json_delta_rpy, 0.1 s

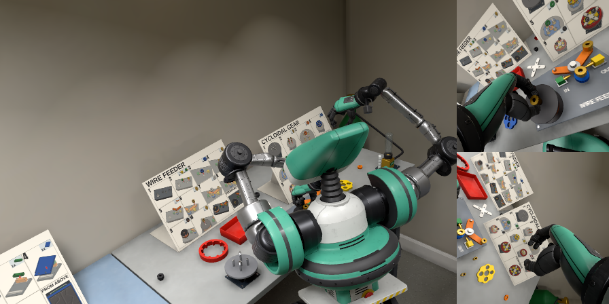R 486 -319 336, 31 -7 -95, 65 74 16, 32, tips 15 23 124, 24 70 125, 6 70 125, -10 40 66, -22 39 60. L 356 -69 113, -1 0 -100, -92 -40 1, 19, tips 14 -30 124, 24 -64 125, 6 -64 125, -10 -40 66, -22 -39 59. Base. Camera -912 660 1169, 83 -29 -48, -39 -91 -12

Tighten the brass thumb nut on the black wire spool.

{"right": {"grip": 0.34}, "left": {"grip": 0.01, "thumb": {"thumb_x": 1.1, "thumb_y": -6.1, "thumb_z": -3.3}, "index": {"index_x": -1.0, "index_y": 4.0, "index_z": -1.2}, "middle": {"middle_x": -1.0, "middle_y": 3.4, "middle_z": -1.2}}}
